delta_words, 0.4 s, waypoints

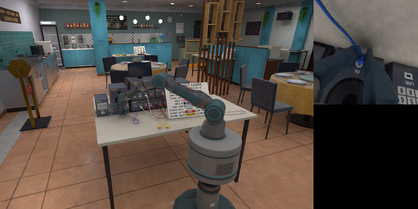R -325 685 1562, -21 76 61, -95 0 -32, 13. Base. Camera 1511, 0 36 93, 100 1 0

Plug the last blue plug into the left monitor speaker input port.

R left 5 away 13 tipaway 0 close 13 B500500500
